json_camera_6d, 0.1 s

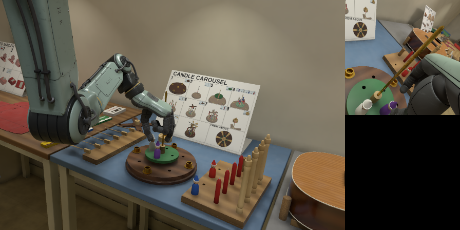R -45 72 964, 0 94 34, 99 4 -10, 20, tips 19 29 148, 20 84 150, 8 52 88, -14 48 79. Base. Camera 527, 7 -94 -34
{"arm": {"position": [-0.045, 0.072, 0.964], "rotation": [0.109, -0.342, 0.933, 0.994, 0.038, -0.102], "gripper": 0.020, "thumb": [0.019, 0.029, 0.148], "index": [0.020, 0.084, 0.150], "middle": [0.008, 0.052, 0.088], "ring": [-0.014, 0.048, 0.079]}, "base": [0.000, 0.000, 0.000]}

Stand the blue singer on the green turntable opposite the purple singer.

{"arm": {"position": [-0.031, 0.063, 0.943], "rotation": [0.186, -0.333, 0.924, 0.982, 0.063, -0.175], "gripper": 0.020, "thumb": [0.019, 0.029, 0.148], "index": [0.021, 0.084, 0.149], "middle": [0.008, 0.053, 0.090], "ring": [-0.014, 0.048, 0.079]}, "base": [0.000, 0.000, 0.000]}
